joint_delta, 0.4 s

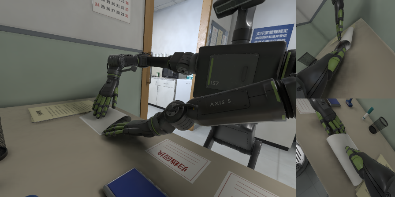R joints -47 94 43 113 92 -65 2, 377 -388 857, -29 -8 -95, 87 39 -30, 29, tips 56 104 75, 26 143 98, 5 153 102, -18 144 98, -40 123 85. L joints 86 8 -114 90 46 -16 48, 439 -173 779, 7 -28 -96, -33 90 -29, 30, tips 56 -104 75, 27 -144 97, 5 -153 102, -18 -145 98, -40 -124 84. Torso joints 328. Camera 700 153 1055, -69 -69 -23, -71 70 6

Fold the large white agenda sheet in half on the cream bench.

R496503496496499510498499t500500500i500501499m500500500r500500500l500499501 L509494489497516499500497t500500500i500500499m500506507r501500500l500499499
